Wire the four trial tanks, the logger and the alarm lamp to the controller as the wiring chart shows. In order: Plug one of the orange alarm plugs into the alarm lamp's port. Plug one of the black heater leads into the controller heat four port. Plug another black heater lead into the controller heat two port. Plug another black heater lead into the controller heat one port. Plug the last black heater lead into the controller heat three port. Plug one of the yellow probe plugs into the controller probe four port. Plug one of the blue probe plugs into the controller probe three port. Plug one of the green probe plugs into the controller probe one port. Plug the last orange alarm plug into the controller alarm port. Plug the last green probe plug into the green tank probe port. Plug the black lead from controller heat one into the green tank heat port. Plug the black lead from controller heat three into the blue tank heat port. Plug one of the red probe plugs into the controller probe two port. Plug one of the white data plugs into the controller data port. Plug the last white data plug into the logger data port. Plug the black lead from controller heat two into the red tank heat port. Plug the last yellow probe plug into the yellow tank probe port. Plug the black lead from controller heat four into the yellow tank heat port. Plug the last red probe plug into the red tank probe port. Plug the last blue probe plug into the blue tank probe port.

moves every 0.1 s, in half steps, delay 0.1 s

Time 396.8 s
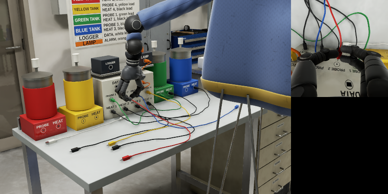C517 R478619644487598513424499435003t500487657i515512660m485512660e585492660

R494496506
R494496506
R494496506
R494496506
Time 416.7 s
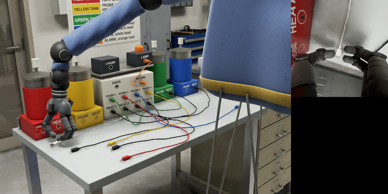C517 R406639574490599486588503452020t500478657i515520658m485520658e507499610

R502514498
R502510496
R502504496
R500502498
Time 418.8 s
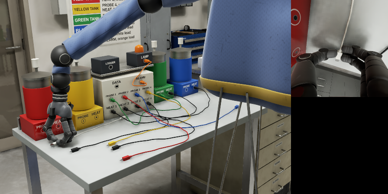C517 R406642574490598486588503453008t500483660i515514661m485514661e507501610

Ri500494499
Ri500495500
Rt500503499i500499499m500499499
Rt500505498i500499498m500497499
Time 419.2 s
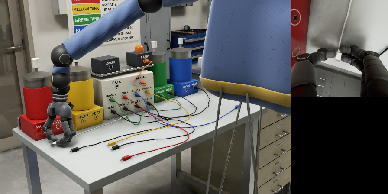C517 R406643574490599486588503453009t500481659i515509661m485515660e507501610

hold
R500492498i500498499
R500486498t500503499
R500480498t500503499m500497499
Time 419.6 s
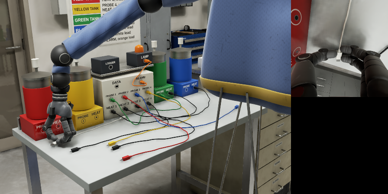C517 R406642574490598486588503453007t500483658i515510660m485515660e507501610

R502476496t500504498i500496498
R504470492
R504466486500496500500t500505498m500495498
R509464470500494500500
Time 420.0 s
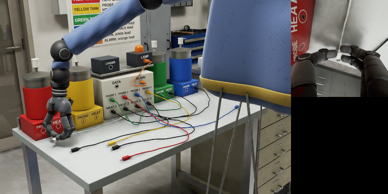C517 R406637573489599486588503453007t500483658i515510660m485515660e508498611

R515462454500494498500t500506497i500495497
R521468444500492498500i500494497m500494497
R523474442500492500500e494480496
R529478441500494500500t500507497i500493497m500493497
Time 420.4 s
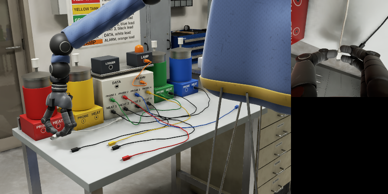C517 R410630564490599486591503458006t500483658i515510660m485514660e508493612

R533480439500494498500
R535482437500492498500
R535486437500492500500
R533490437500492500500t500508496i500493496m500493496
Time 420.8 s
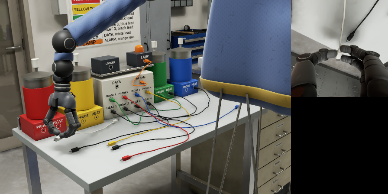C517 R417626551491599486593503462006t500483659i515510661m485514661e507489612

R531494437500494498500
R529496435498494498500
R525498435
R523498434500496500500e484504478
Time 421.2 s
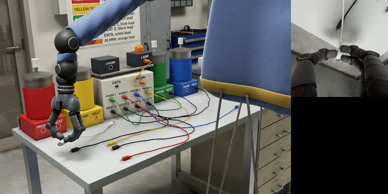C517 R423625538492599485594503467006t500483659i515510661m485514661e506489611

R521498430500494500500
R519498430
R521500432500496498500
R521498438
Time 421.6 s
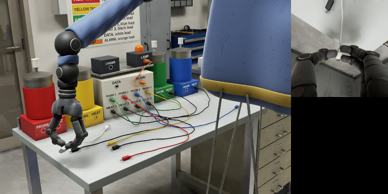C517 R428625524492599485595503469006t500483659i515510661m485514661e503490606

R521500440500498500500
R521500446
R521500448e486506478
R517496454
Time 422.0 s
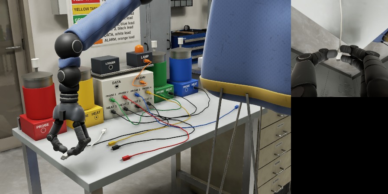C517 R432626512493599485596503471006t500483659i515510661m485514661e499492601

R513496460
R509496470
R506498480
R504498490
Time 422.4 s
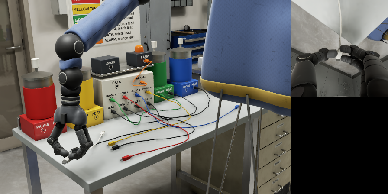C517 R435625504493599485596503471006t500483659i515510661m485514661e497492598

hold
hold
R500498498
R502496500
R514492506500504500500
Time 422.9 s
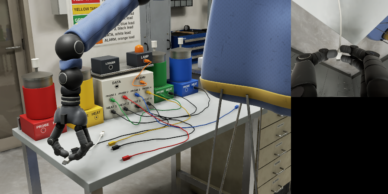C517 R435625504493599484596502471006t500483659i515510661m485514661e497493597

R530484513500510500500
R549476525498518500500
R561468535498522500500
R569464543498524500500e551488569
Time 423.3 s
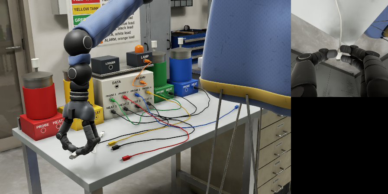C517 R442622508491598485592503462006t500483659i515510661m485514661e501492603

R573462545496528500500
R571462547496530498500e561484573
R565466547496528498500
R559470547498528498500
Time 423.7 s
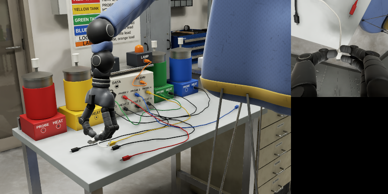C517 R457614519487598484582502443006t500483659i515510661m485514661e513489619

R559476545498528498500
R553478545498532498500e559490555
R547480547496534498500
R541480549496534498500
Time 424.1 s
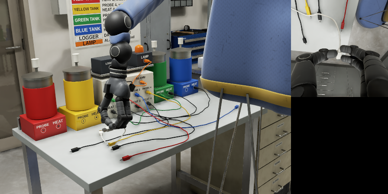C517 R469608529484598485567500426006t500483659i515510661m485514661e526486631

R541480551496532498500
R535480551498532500500e563488545
R529480555498534500500
R527482555496534498500
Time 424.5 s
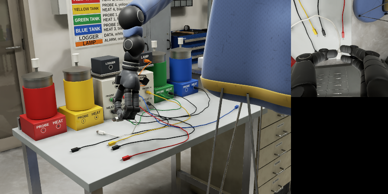C517 R477605541480597487546498411006t500483659i515510661m485514661e539485641

R525484558496534498500
R523486560498534500500e567492535
R521488558498534500500
R521490556498534500500
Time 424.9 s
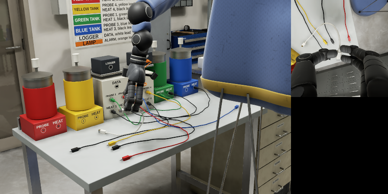C517 R483602555477597490522495403006t500483659i515510661m485514661e553483649

R521492554498534500500e561494527
R519492556496534500500
R517492558496532500500
R515490560498532498500
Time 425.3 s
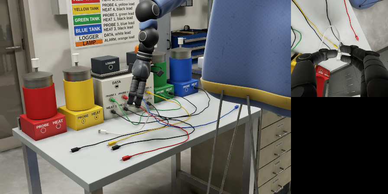C517 R487600567475596493497492400006t500483659i515510661m485514661e566482655

R513492562498534498500
R509492564498534500500e558492517
R509492566498534500500
R505492566498534500500
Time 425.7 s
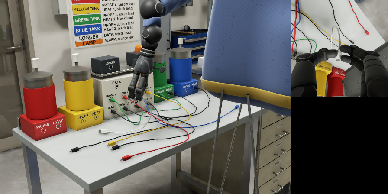C517 R489599582474597497472489405006t500483659i515510661m485514661e579480659

R503496566496534500500
R499496566496534500500
R495498562498534500500e534498507
R491498558498532500500
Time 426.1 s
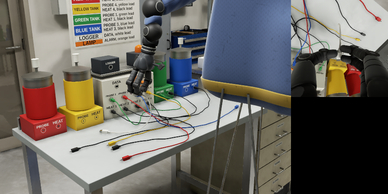C517 R490598597474597500449486415006t500483659i515510661m485514661e590480661

R485496558498532500500
R479498558500526500500
R471498561500518500500e506498502
R465504563500514500500
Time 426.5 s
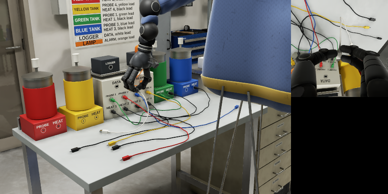C517 R486599611475597504432485428006t500483659i515510661m485514661e593480662

R463504563500514502500
R461504561500514502500
R463506557500514500500e488504500
R469508549500514500500
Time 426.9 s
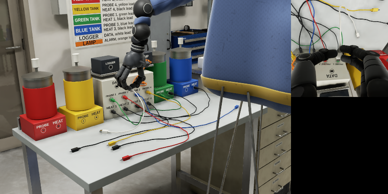C517 R478600625475597506425484436006t500483659i515510661m485514661e592480662

R475508545500514500500
R479506538
R485508532
R490506524
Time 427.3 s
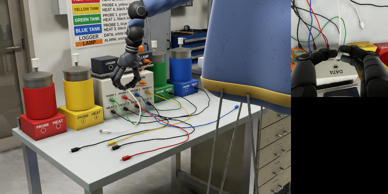C517 R472603635476597507420484442006t500483659i515510661m485514661e589481661

R494502516
R494500510500502502500
R496500504
Re500498500
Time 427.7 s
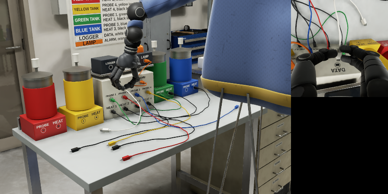C517 R471604639475597507420484442006t500483659i515510661m485514661e589483661

hold
R500496498
hold
hold
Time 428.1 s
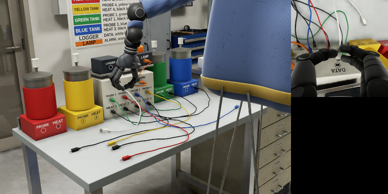C517 R471604639475597507420484442006t500483659i515510661m485514661e589482661

hold
R500496498
R498496500
R496496504
R494498504502500500500
R494498506
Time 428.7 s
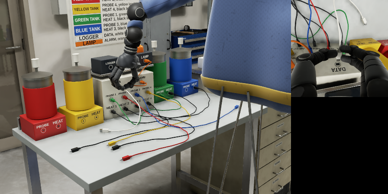C517 R471604640475597507420484442006t500483659i515510661m485514661e589482661

R494496508
R494494506502500502500
R496494504
R498496502
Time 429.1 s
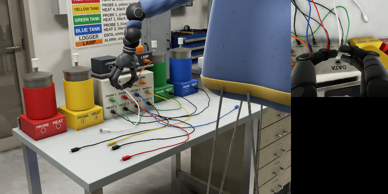C517 R469604642475596508420484442006t500483659i515510661m485514661e588482661

R498496502
hold
hold
hold
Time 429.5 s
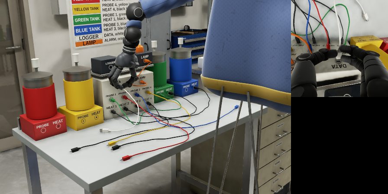C517 R469604643474596508420484442006t500483659i515510661m485514661e588482661

R500498496
hold
R498498498
R496498500
hold
R498498500
R498496502
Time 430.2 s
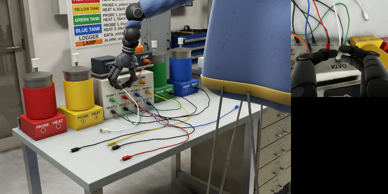C517 R468604643474596508420484442006t500483659i515510661m485514661e588482661

R498496502
R498496502
R498498500
R498498502
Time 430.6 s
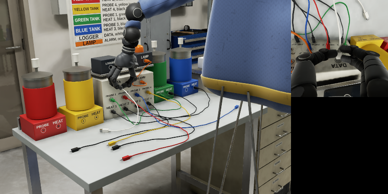C517 R468604644474596508420484442006t500483659i515510661m485514661e588482661

hold
R498498500
hold
hold
